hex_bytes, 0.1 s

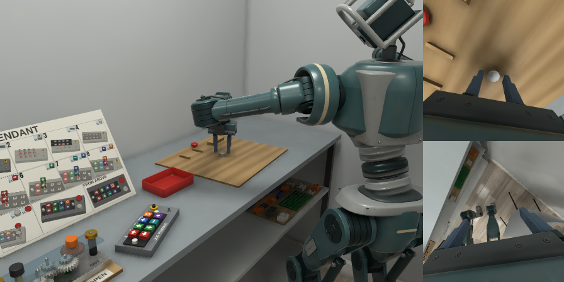R 662 344 1420, 0 100 0, 98 0 18, 110. L 45 513 1379, 0 100 1, 97 0 -24, 42. Base. Camera 549, 0 33 95, 100 0 0

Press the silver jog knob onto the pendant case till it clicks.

80080080080080080000080B7FE81B8008008009D3800800800
